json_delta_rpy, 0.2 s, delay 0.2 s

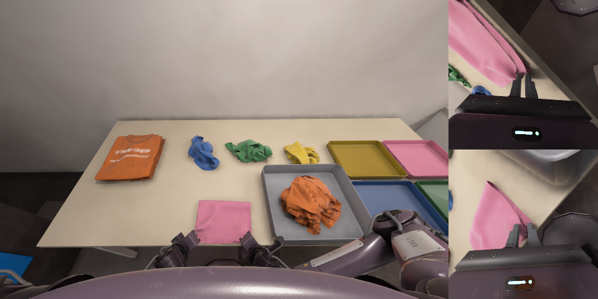R 267 -107 27, 52 8 -85, -65 -60 -46, 17. L 277 123 28, 53 -12 -84, -49 77 -42, 8. Base. Head 0 50. Camera 129 -15 760, 64 1 -77, 0 -100 -1

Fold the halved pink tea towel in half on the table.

{"right": {"position": {"x": 0.4, "y": -0.4, "z": 0.4}, "rotation": {"roll": 0.1, "pitch": -0.4, "yaw": 0.1}, "grip": 0.06}, "left": {"grip": 0.08}}
